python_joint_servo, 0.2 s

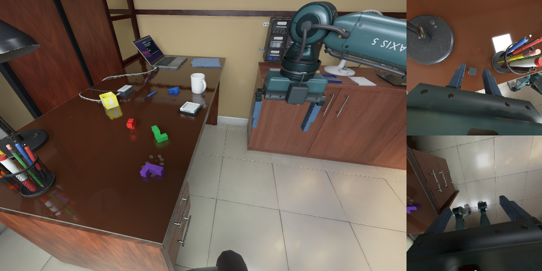R joints 107 30 -91 87 -75 98 -122, 490 -128 197, 0 0 -100, 0 -100 0, 110. L joints 104 98 -98 67 -69 80 -63, 362 661 109, 44 -23 -87, -50 -86 -2, 40. Torso joints 251. Base. Camera 114 12 441, 78 11 -62, 14 -99 0
right.servo_j([1.873, 0.529, -1.596, 1.522, -1.315, 1.710, -2.133])
right.gripper.move(0.110)
left.servo_j([1.822, 1.718, -1.716, 1.178, -1.197, 1.389, -1.098])
left.gripper.move(0.040)
torso.move(0.251)
base.move(0.000, 0.000, 0.000)

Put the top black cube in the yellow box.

left.servo_j([1.793, 1.722, -1.752, 1.179, -1.161, 1.334, -1.085])
